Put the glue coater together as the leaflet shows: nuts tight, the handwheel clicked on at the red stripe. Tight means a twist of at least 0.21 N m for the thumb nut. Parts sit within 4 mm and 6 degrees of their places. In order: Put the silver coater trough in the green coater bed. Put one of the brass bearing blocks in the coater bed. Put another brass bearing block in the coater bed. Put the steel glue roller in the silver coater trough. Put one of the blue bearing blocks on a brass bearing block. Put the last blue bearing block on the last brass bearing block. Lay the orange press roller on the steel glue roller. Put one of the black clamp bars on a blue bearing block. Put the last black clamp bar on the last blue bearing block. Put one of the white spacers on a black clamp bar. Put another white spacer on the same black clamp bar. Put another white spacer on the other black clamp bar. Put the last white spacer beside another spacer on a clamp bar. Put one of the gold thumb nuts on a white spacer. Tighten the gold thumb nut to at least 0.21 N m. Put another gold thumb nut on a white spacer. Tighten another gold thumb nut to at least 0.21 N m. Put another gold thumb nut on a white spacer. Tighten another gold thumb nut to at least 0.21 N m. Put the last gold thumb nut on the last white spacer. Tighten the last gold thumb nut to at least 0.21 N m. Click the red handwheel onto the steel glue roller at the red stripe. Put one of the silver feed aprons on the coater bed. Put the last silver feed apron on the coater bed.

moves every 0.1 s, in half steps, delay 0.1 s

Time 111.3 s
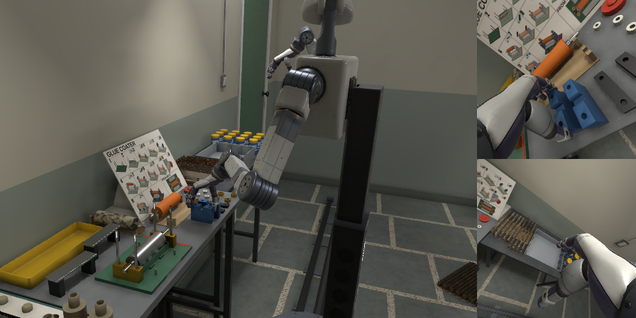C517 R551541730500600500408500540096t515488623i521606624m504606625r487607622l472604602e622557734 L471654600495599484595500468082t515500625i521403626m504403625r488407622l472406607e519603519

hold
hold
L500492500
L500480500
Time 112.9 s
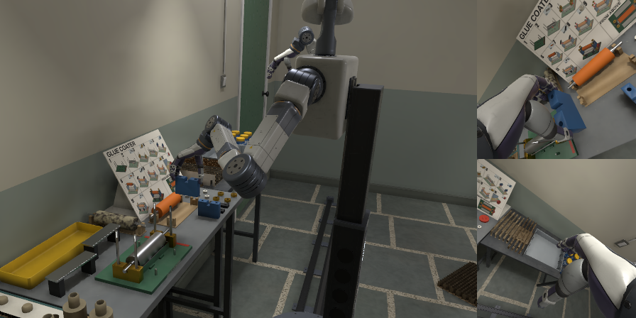C517 R551541730500600500408500540096t515488623i521606624m504606625r487607622l472604602e622557734 L457616580494599484595500468082t515500625i521403626m504403625r488408622l472407607e508583501

L463450422e505420434
L461460412
L463474405t500467499
L463482405
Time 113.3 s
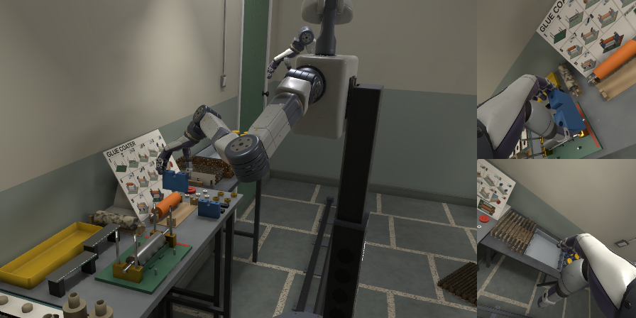C517 R551541730500600500408500540096t515488623i521606624m504606625r487607622l472604602e622557734 L449607561495599484595500469082t515500625i521403626m504403625r488408622l472407607e511564486

L468488419
L475494435e502366467
L479498447e480338491
L475498443e472318514
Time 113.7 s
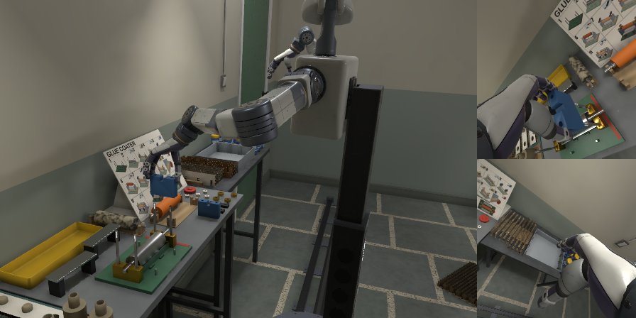C517 R551541730500600500408500540096t515488623i521606624m504606625r487607622l472604602e622557734 L444606547495599484595500469082t515500625i521403626m504403625r488408622l472407607e512534479

L470494420e487336524
L470496401500498500500e505380523
L469494396e511418517
L470498401e507446513
